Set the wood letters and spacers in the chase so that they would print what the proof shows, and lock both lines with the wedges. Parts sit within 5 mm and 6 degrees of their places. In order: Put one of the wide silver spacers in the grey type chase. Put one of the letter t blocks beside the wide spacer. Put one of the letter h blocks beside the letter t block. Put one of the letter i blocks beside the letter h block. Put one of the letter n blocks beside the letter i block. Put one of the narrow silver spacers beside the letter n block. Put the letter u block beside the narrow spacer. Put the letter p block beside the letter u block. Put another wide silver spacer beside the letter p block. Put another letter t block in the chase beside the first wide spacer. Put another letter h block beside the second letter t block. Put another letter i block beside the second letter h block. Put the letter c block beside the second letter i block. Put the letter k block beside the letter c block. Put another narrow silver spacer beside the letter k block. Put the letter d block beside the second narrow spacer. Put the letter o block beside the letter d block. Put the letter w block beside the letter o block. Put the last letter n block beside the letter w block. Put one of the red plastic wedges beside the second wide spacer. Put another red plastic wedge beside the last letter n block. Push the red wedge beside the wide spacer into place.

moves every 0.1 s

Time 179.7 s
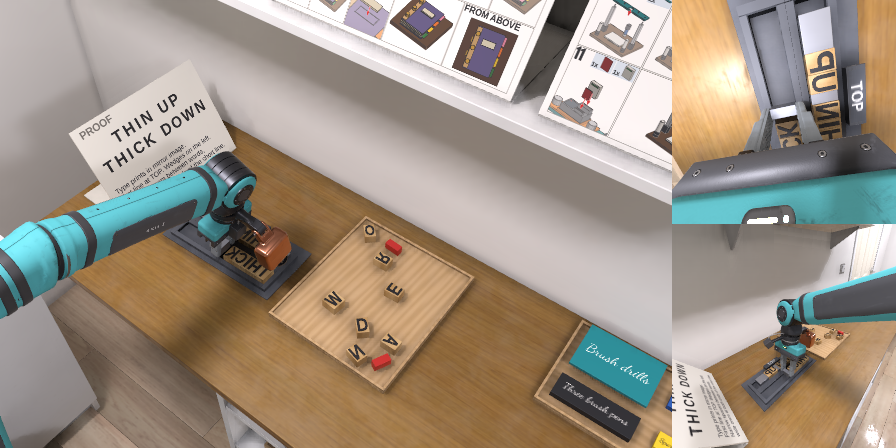C550 R438784476483598512558500582033

R500502499
R500502499
R499503499
R500503499
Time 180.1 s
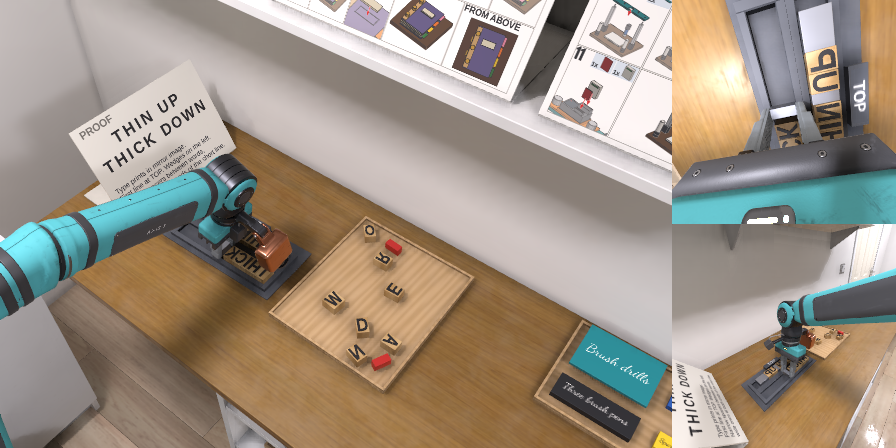C550 R439785476483598512558500582033

R500502499
hold
hold
hold
R499499499500500500514
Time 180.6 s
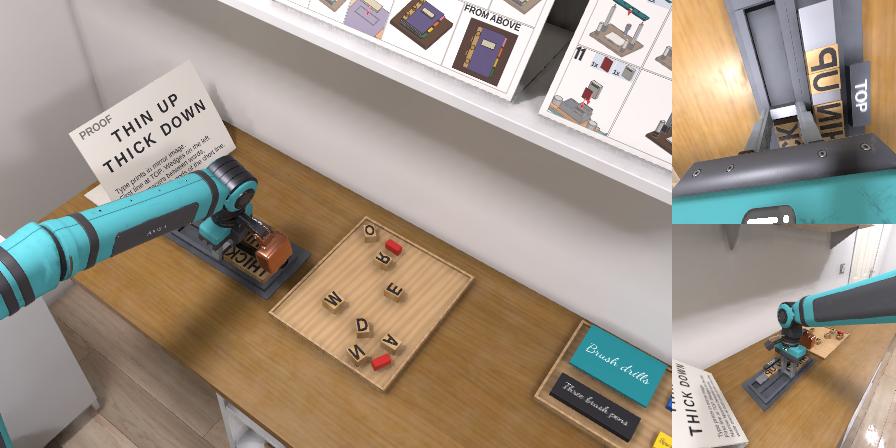C550 R439786476483598512558500582033

R499499499500500500506
R499499499500500500495
hold
hold
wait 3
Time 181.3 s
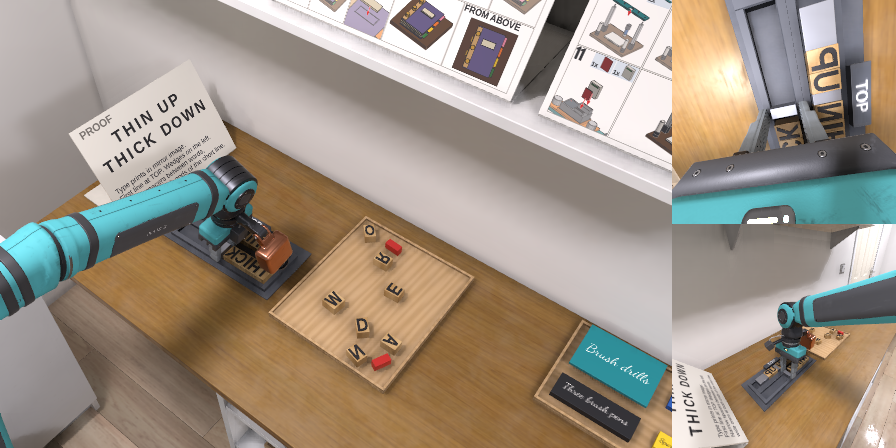C550 R439786476483598512558500582042

R499493500500500500503
R500486499
R504478497500499500496
R510475492499497499500
